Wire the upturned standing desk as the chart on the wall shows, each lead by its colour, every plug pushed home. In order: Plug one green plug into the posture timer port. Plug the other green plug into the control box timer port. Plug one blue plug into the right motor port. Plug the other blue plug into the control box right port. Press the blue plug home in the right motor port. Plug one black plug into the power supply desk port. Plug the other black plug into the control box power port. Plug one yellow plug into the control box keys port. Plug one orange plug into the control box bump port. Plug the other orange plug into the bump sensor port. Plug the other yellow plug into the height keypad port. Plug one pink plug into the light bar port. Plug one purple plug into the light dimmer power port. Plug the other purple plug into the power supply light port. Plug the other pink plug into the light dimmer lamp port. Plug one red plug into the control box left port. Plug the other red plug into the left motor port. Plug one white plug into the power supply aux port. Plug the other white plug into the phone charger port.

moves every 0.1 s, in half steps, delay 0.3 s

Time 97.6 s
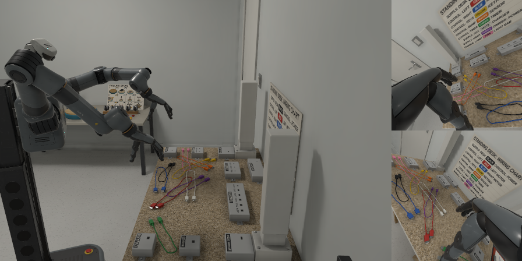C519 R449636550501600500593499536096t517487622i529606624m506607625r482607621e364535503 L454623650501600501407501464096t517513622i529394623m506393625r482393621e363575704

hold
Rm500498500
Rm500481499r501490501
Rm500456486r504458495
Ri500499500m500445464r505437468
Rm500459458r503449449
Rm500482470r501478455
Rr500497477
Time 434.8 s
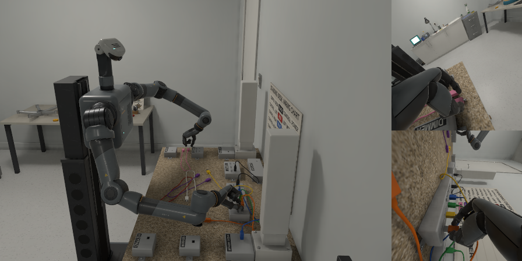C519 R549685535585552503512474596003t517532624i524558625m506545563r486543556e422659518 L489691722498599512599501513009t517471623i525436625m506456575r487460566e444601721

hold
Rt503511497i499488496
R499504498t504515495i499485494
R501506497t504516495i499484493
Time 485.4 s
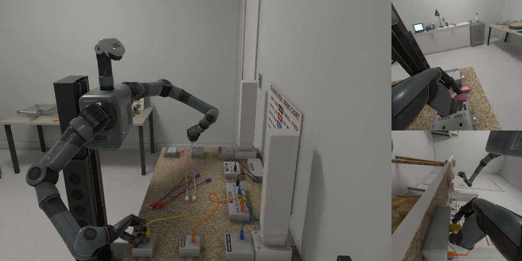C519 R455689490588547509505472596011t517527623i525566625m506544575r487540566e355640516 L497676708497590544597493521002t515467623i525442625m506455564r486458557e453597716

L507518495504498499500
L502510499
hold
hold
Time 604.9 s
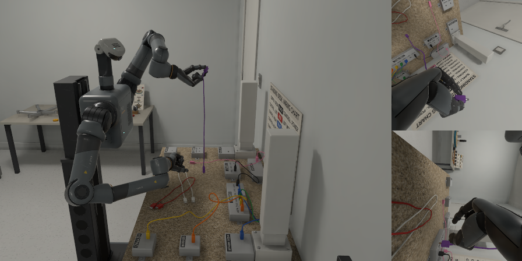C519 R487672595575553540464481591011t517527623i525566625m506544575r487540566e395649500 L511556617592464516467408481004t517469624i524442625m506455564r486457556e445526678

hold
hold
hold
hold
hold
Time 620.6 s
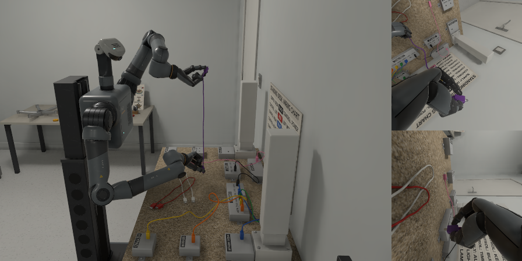C519 R509679606578561512499482598002t515532623i524557624m506544572r487541564e407663523 L511556617592464516467408481003t514467623i524442625m506455564r486457556e444526678

Rm500500497
Rm500500497r500501497
hold
Ri499483493m500500497r500501498
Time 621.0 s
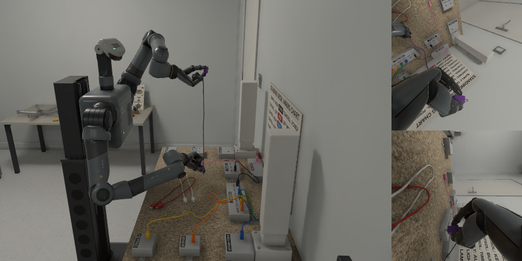C519 R509679606578561512499482598001t514532623i524557624m506544568r487541560e407663523 L511556617592464516467408481003t514467623i524442625m506455564r486457556e444526678

hold
hold
Rt505518494m500501499r500501499
hold
hold
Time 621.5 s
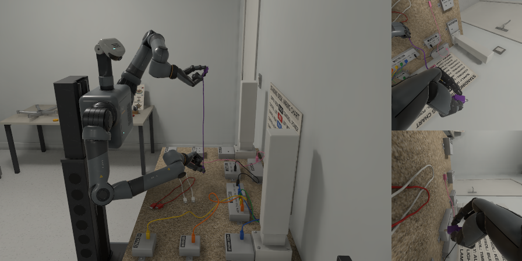C519 R509679606578561512499482598002t514532623i524557624m506545564r486542557e407663523 L511556617592464516467408481003t514467623i524442625m506455564r486457556e444526678

hold
hold
hold
hold
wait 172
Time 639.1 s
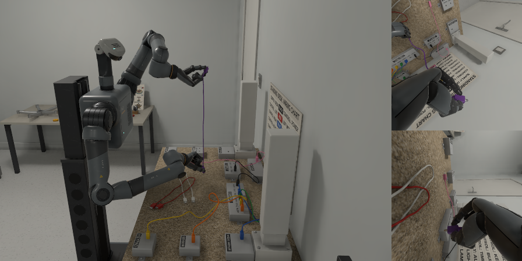C519 R509679606578561512499482598002t514532623i524557624m506545563r486543557e407663523 L511556617592464516467408481003t514467623i524442625m506455564r486457556e444526678

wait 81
L499510509498500501500
L497524520496500501500
L497536536491498504500
L498544546484498508500
L500546551475500514500
L501544553470500516500
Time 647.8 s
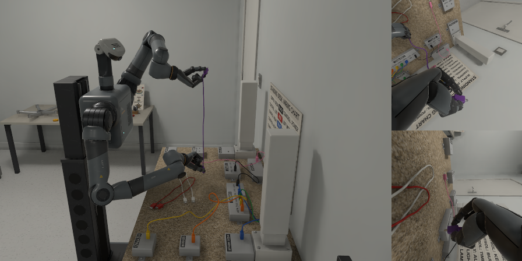C519 R509679606578561512499482598002t514533623i524557624m506545563r486543557e407663523 L511559619592464516467407482003t514467623i524442625m506455564r486457556e445527680

L498540550470498516500e478532564
L496536546470498516500
L496534540470498516500
L496534540468498517500i499510497
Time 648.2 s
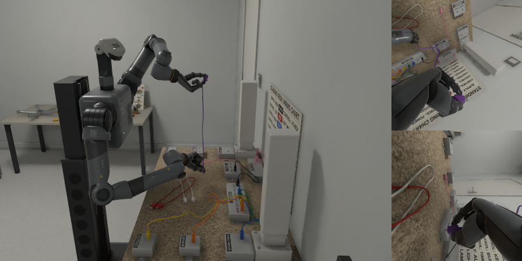C519 R509679606578561512499482598002t514533623i524557624m506545563r486543557e407663523 L511569629595476522476403498003t514467623i524442625m506455564r486457556e443533692

L499532541468498517500
L499530541470498516500
L499528541470498516500
L498530539470498516500
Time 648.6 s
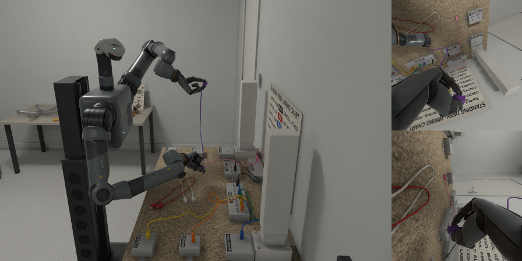C519 R509679606578561512499482598002t514533623i524557624m506545563r486543557e407663523 L510578639596493527487403520003t514467623i524442625m506455564r486457556e438541705

R501498504 L496530540469498514500
R506498510 L496530540469498514500
R510496515 L498530539468498517500
R514494520 L498530539468498517500
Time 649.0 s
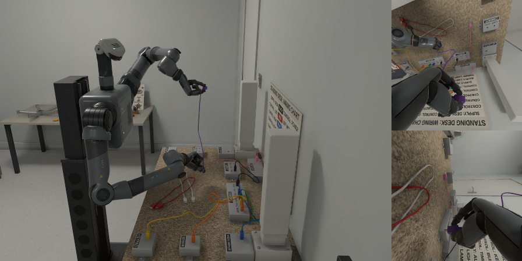C519 R509679606578561512499482598002t514533623i524557624m506545563r486543557e407663523 L510584646596509528497408539003t514467623i524442625m506455564r486457556e430551716

R518494523e524502519 L500532539470500516500
R520492529 L499534537470500516500
R523492532 L497534537470498516500
R524492536 L498534539470498516500
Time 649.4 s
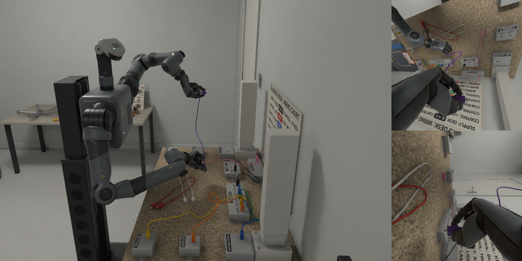C519 R511678609578561512499482598002t514533623i524557624m506545563r486543557e409664526 L509591654593526525506420560003t514467623i524442625m506455564r486457556e419561723

R526494535 L500536539470498516500
R528494534503500501500e544494515 L500540539470498516500
R530492533e555488503 L498542539469498514500e467532502
R531492531503500501500e558486499 L499542541469498514500
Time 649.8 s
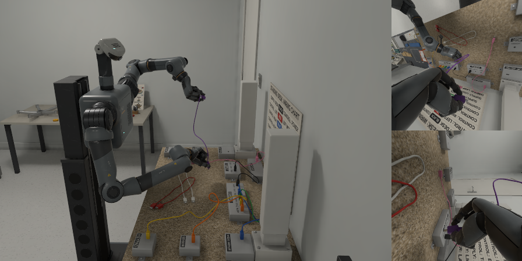C519 R517677616578561512499482598002t514533623i524557624m506545563r486543557e415664532 L508600663588544517516439578003t514467623i524442625m506455564r486457556e409569726

R531492531503500501500e555484503 L498542539469500514500
R531494531504500500500 L497548537470500516500
R533496530505500502500e548482507 L497550537468498517500
R534498528505500502500e555478503 L498554539470498516500e490496497
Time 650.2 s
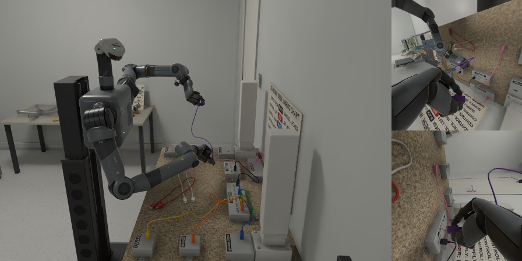C519 R522675622578562513500481598002t514533623i524557624m506545563r486543557e426662534 L508608669583556508520458589003t514467623i524442625m506455564r486457556e402576726

R535496525505500502500 L498560539470498516500
R533496526507502502500e543480511 L497566537470498516500e508482499
R537498524507504502500e542476509 L495570538469498514500
R538500520507506502500 L494578541471498513500e530478501
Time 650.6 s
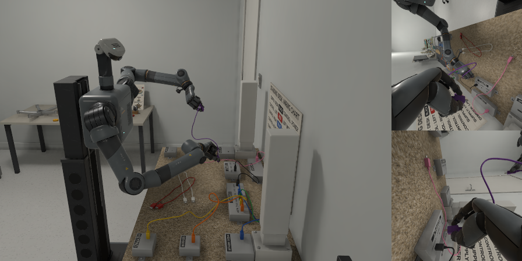C519 R531674630577562514500477597002t514533623i524557624m506545563r486543557e437659536 L507620678574567493523485596003t514467623i524442625m506455564r486457556e399577726

R540502519507510502500 L495580538475498512500
R541504518507514502500 L494584534477498513500
R541506518507516502500 L496582529480498510500
R538508515507516502500e508498544 L497586525484498508500e561506502
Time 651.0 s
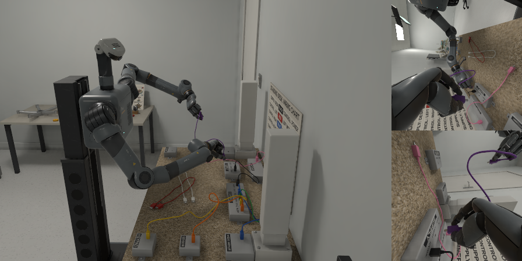C519 R538674635576563515503473596002t514533623i524557624m506545563r486543557e445654539 L506635686566572478522510597003t514467623i524442625m506455564r486457556e402574726

R534514510505516502500 L496588519488498507500t503489497i499511496
R530518506504516500500 L494588513491500505500t503490498i499510497e553528503
R522522502502512499500 L497580510494500502500t503488497i499512496
R513522501502508499500e506494510 L492578507496498501500t503490498i499510497
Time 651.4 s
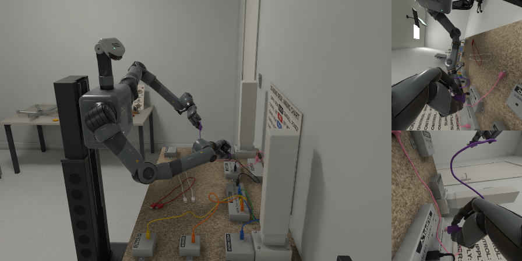C519 R547675639577563510514468594002t514533623i524557624m506545563r486543557e447653548 L505653692560573467520526594002t514467623i524442625m506455564r486457556e414572726

R506516500 L495564504498498501500t503489497i499511496
R501512497 L496552500t504487496i499513495
R499506498 L499540498t503489497i499511496
L500528500t503490497i499510496
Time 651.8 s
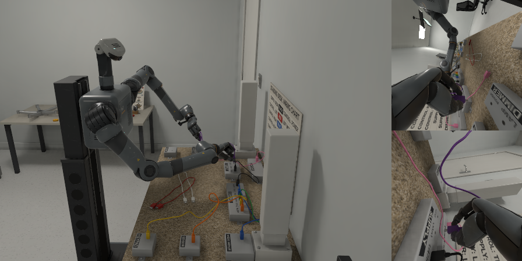C519 R553680639577564505522466591002t514533623i524557624m506545563r486543557e448653554 L504671694559572463518532593002t514467624i524442625m506455564r486457556e426579727

L500514500
hold
hold
hold
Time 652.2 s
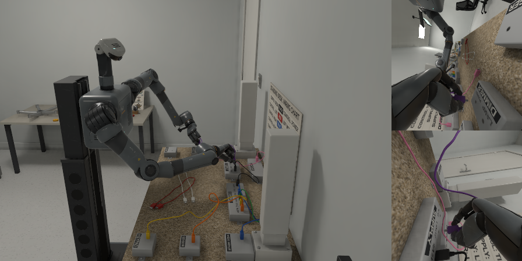C519 R553682639577563505523466591002t514533623i524557624m506545563r486543557e448652554 L503680694558572463518533593002t514467624i524442625m506455564r486457556e431584726

R500500500
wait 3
R502502499501500502500 L500502500498500501500
R502506499501500504500 L499506503496500501500
R501512497503500503500 L500508504494500502500
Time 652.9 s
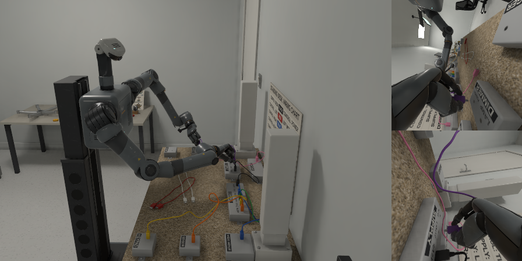C519 R553682639577563505523466591002t514533623i524557624m506545563r486543557e448652554 L503681694558572463518533593002t514468623i524442625m506455564r486457556e431584726

R501514497504500505500 L501508502492500501500
R503512497 L501508502492500501500
R501508497503498503500 L499510503492500501500
R501504497 L499510503494498502500
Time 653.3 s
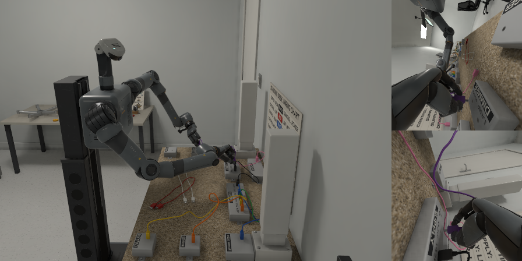C519 R553684639576565506524465591002t514533623i524557624m506545563r486543557e449652553 L503682695558572461518536592002t514468623i524442625m506455564r486457556e432585726

L499508503496498501500
hold
hold
hold
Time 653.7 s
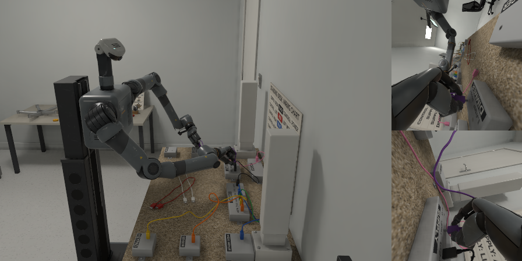C519 R553685639574566507524464590002t514533623i524557624m506545563r486543557e451650552 L503684695557570458517540590002t514468623i524442625m506455564r486457556e434588725

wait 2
R498500501 L499500498498500501500
R498500501501500502500
R498502501
R500504500 L498504501
R500506500 L498506501
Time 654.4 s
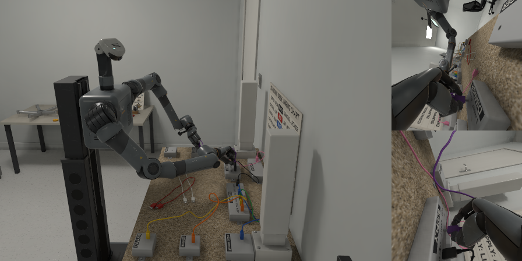C519 R553685639574566507524463590002t514533623i524557624m506545563r486543557e451650552 L503685695557570457516542589002t514468623i524442625m506455564r486457556e435589725

R500506500 L500506500
R500506500
Lt504489497
Lt505487496i499512495
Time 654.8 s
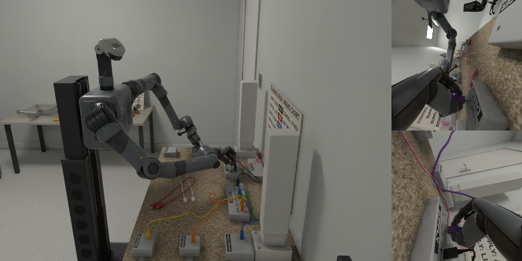C519 R553686639574567508524463590002t513533623i524557624m506545563r486543557e451650552 L503685695557570457516542589002t514468623i524442625m506455564r486457556e435589725

Lt505485496i499514495
Rt506522492i498479490 Lt505481494i498519492
R500506500t508530488i498472485 L501504502t507472489i498528486
R501508497t508531487i498471484 L503508501t507468486i497532482
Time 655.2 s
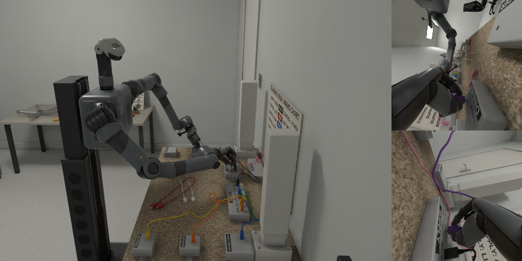C519 R553686639574567508524463590002t513533622i524557624m506545563r486543557e451650552 L503686695557570457516542589002t514467623i524442625m506455564r486457556e435589725

R500510496 L503508501t508468485i497532481
R502512495t509530487i498470484 L503510503t509469486i497533481
R504514494 L504510505
R504516494 L507512506
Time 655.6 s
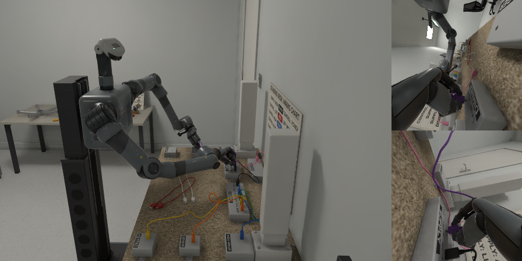C519 R553686639574567508524463590000t512534622i524556624m506545563r486543557e452650552 L503686695557570457516542589000t513466623i524443625m506455564r486457556e435590725

R504518494t509530487i497468483 L507514506
R503520492 L507516508
R505522492 L507516508502500499500t512471487
R507524491t510530487i497467481 L509518507
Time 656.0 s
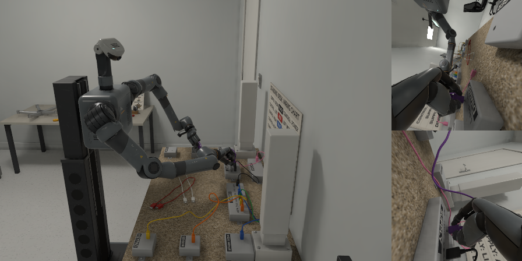C519 R553687639574566508523462590000t511535622i524557625m506545563r486543557e452650551 L503687695557570456517542589000t511464622i524443625m506455564r486457556e436591725

R507524491 L509520507
R505526492 L509518507
L508516505
hold
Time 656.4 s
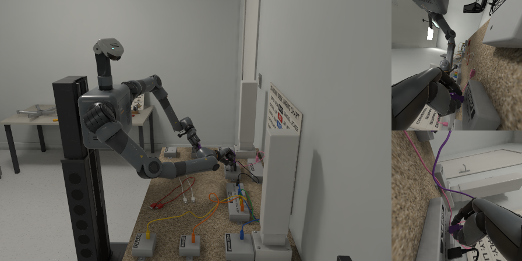C519 R553687639575566509523462589000t509537622i524558625m506545563r486543557e453649551 L503688696557569455518543589000t511463622i524442625m506455564r486457556e437592724

Lt513471487
hold
hold
R509522490
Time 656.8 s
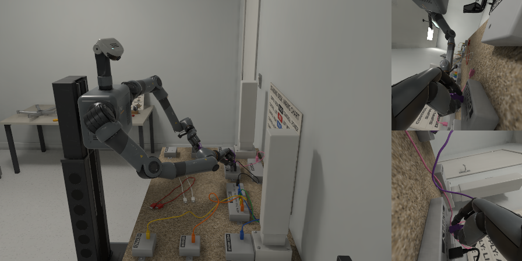C519 R552688639575566509523462589000t509538621i524558625m506545563r486543557e453649551 L503688696557569455518543589000t511463622i524442625m506455564r486457556e437593724

R510522487
R510524487 Lt514471487
R512526487
hold
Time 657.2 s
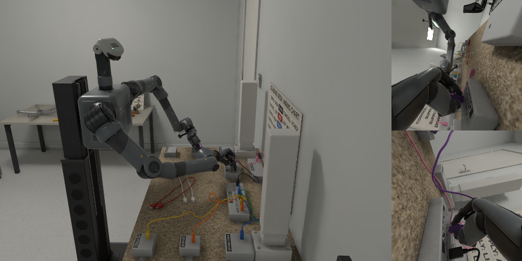C519 R552688639575566509523462589000t508539621i524558625m506545563r486543557e453649551 L503688696557569455518543589000t511463622i524442625m506455564r486457556e437593724

R510524487
Lt509470486
hold
hold
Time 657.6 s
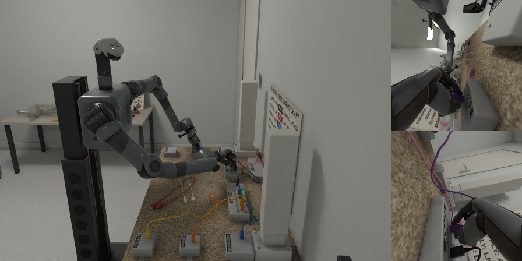C519 R553689639575566509523462589000t509539621i525559625m506545563r486543557e454648550 L503688696557569455518543589000t512464622i524442625m506455564r486457556e437593724

hold
R509520486
hold
R509522484
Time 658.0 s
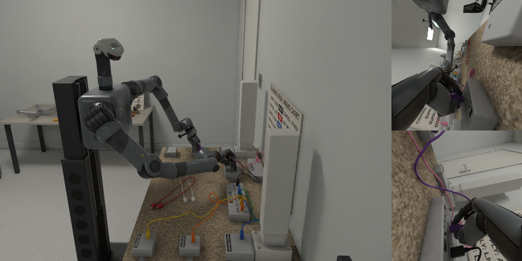C519 R553689639575566509523461589000t509539621i525559625m506545563r486543556e454649550 L503688696557569455518543589000t510463622i524442625m506455564r486457556e437593724

hold
R511522483494502502500
hold
hold
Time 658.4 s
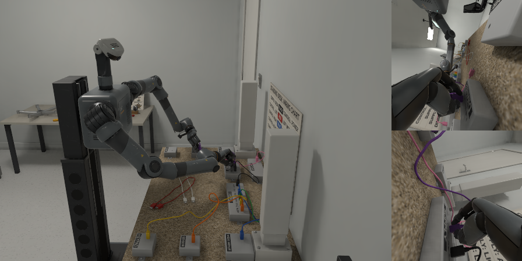C519 R553689638574566509523461589000t509540621i525559626m506545563r486543556e454649550 L503689696557569455517543589000t510462622i524442625m506455564r486457556e437593724

R508518486 L506512504t512472487
R508514488 L503510503
R507510491 L503508503
R506506493 L501506502
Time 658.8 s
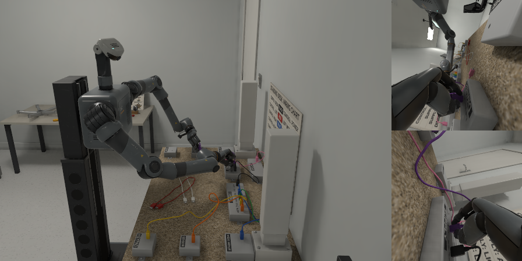C519 R553689638574566509523462589000t509540621i525560626m506545563r486543556e453649550 L503689696557569455517543589000t510462622i524442625m506455564r486457556e437593724

hold
Ri497464480 L503506501
hold
hold
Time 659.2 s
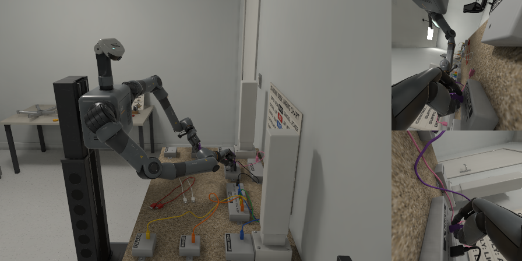C519 R553689638574567508524463590000t509539621i525560626m506545563r486543556e452650551 L503688696557569456517543589000t510463622i524442625m506455564r486457556e437592725

R505504492t510525489i497467483m500500501r500500501 L502504499t507485495i499518493
R504500494t509512496i499481492m500499505r500499504 L500502500t499500500i500501500
Rt506496501i500498498m500500506r500498508 Lt500501500i500499500
Rt505491501i500504499m500499508r500500507 Lt500501500i500499500
Rt506491501i500505499m500499507r500499506 Lt501501499i500499499
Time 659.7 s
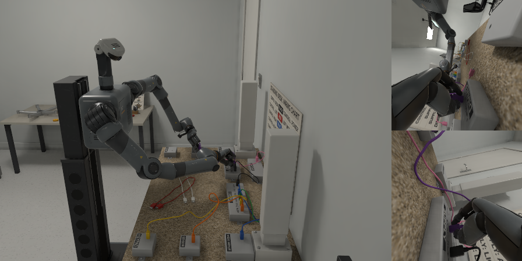C519 R553688638574567508524463590000t510539622i525560626m506545564r486543557e452650551 L503688696557569456517542589000t510464622i524442625m506455564r486457556e436592725

Rt505492501r500499505 Lt501502500i500498500
Rt502497501i500502500r500499505 Lt504508500i501494499m500501504r500502504
Lt507508501i501493499m500500506r500503506
Lt505505502i500496500m500500506r500502507
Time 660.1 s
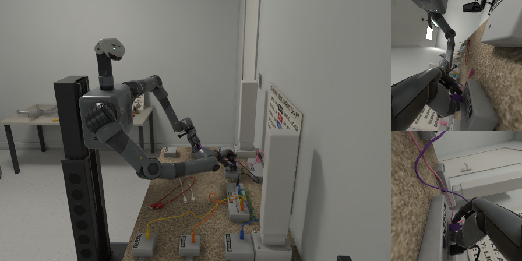C519 R553688638574567507524464590007t516530623i525565625m506543574r487541566e451650551 L503689696557570456517542589002t509466622i525439625m506455564r486457556e436592725

Rt501497501i500499500 L498500501t506504502i500499500m500500506r500501506
Ri500498500r500500499 L498500501t506504502m500501505r500500504
R499502503t501496501 L498498501t506504502i500501500m500501504
R489500504i500498500r500500498 L492496501t506504501r500500501
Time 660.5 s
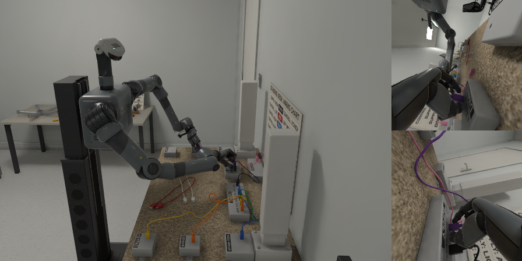C519 R553688637574567507524464590008t517530623i525566625m506543575r487540569e451650551 L503688695557569456517542589010t513470622i525433625m506455570r487460563e436592725

R475496503i500498500e478518498 L486496503t505504501m500500501r500500501
R462490502i500499500 L479494506t504504501
R454482498r500500499 L474490510
R448472499t500501500 L469484514
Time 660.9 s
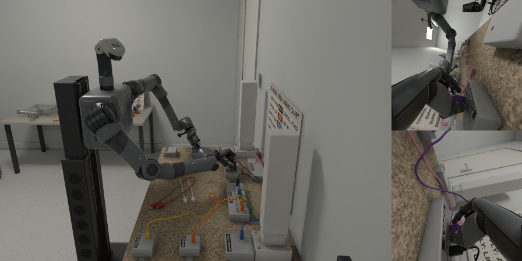C519 R551688638574567507524464590009t516528624i525564625m506543575r487540568e450651552 L502687696557570457517542589011t517472624i525434625m506457575r487460566e435590725

R445464497500498500500 L467478515t498499500
R449456500499498503500t499502499i500501500e455520500 L466474513502502499500t497498499
R452452503498498505500e476510492 L470470512504504499500
R458450512497494508500 L476466511506506498500t498498499
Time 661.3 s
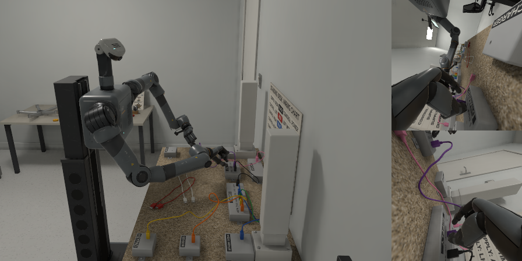C519 R543685638574567507524464590010t518527624i525563625m506543575r487540567e439658552 L497685698557570457517542589014t520476625i525434625m506456575r487460567e431588726

R464452518495492508500e511496496 L480464510507508497500t499499500
R473452530492490512500e544482492 L486462508509512496500
R480454538491486516500e571466490 L490460506511514496500
R489462549489482521500e591448497 L493462503511516496500
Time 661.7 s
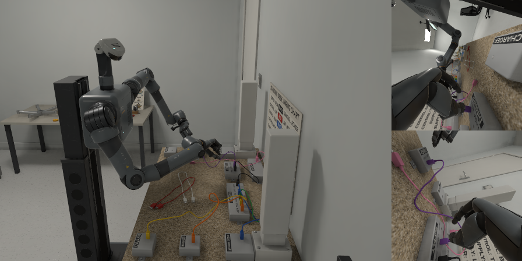C519 R531673640571570509522466592008t517529623i525564625m506543575r487540567e433661551 L490678701557570457520538590011t517473623i525434625m506456575r487460567e424582727

R497476555488480524500e600432509 L497464499513516495500
R504496556486480525500e593424518 L501470497513514495500
R510518554487480522500e579424527 L502474499511512496500
R513534544490482519500e556438530 L502480499507510497500
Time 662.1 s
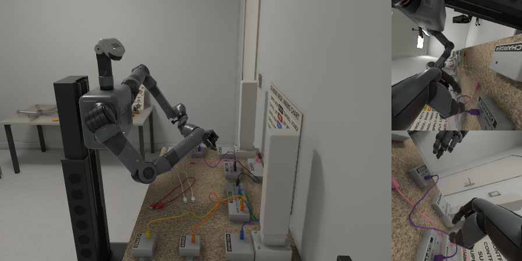C519 R527665647562577510517474595009t517529623i525564625m506543575r487540567e446654550 L488670702555572458529531591011t517473624i525434625m506456575r487460567e418577727

R514542531493488516500e535454529 L504486499506508498500
R514542518497492510500e521468522 L502492499504506499500
R511538511500494504500e513478512
R508530503
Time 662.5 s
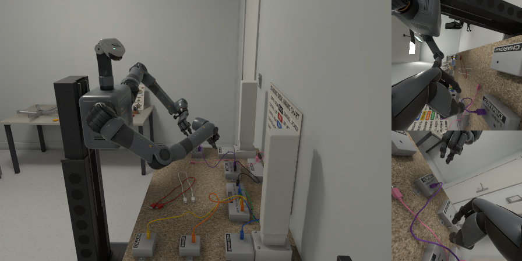C519 R528668658548587510506486599009t517529623i525564625m506543575r487540567e463639555 L488665703554573459538522590011t517473624i525434625m506456575r487460567e414574727

R504520500500500500500
R502510499
hold
hold
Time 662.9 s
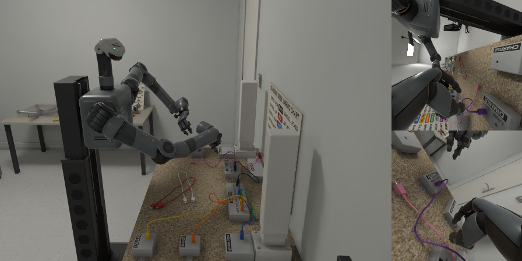C519 R530677661543590510503488599009t517529623i525564625m506543575r487540567e466634558 L488664703553574459541520589011t517473624i525434625m506456575r487460567e414574727

hold
R500510500t500501500i500498500
R500522500t501508498i499491497m500500499r500500498
R498530501t501501500i500498499m500501500r500499500
R498534501t501508498i500493498m500500498r500500499
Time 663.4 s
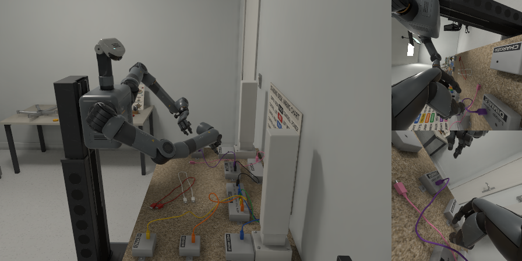C519 R531678661543590510503488599009t517529623i525564625m506543575r487540567e466634559 L488664703554574459541520589011t517473624i525434625m506456575r487460567e414574727

R501536502t499497501i500504502m500500501r500500501 L499500498
R501536502t500502500i500498500m500499500r500501500e497500510
R501534502t499496501i500504501m500500501r500500501
R501530502t500497501i500503501e501498508
